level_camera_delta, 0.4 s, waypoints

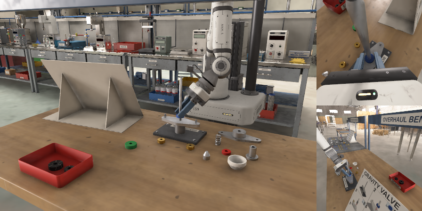R 78 330 909, -67 73 -11, -16 0 99, 29. Base. Camera 420, 0 31 95, 100 1 0

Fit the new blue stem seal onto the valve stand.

R500505500500500500497 B500500500
